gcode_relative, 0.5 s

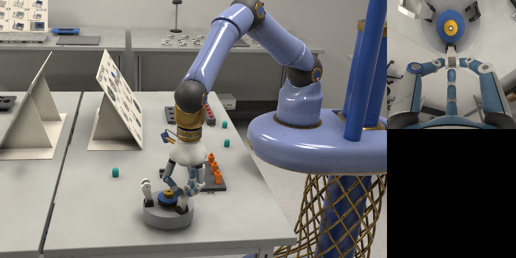R 474 360 940, -1 -3 -100, -100 -7 1, 20, tips 0 -22 146, 19 11 146, -9 6 142. Base. Camera 621 1336 1526, -15 -91 -39, -99 14 4

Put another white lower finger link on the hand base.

G91 G1 X-0.7 Y1.2 Z-2.1 A1.3 B0.9 C-0.1 S5.1
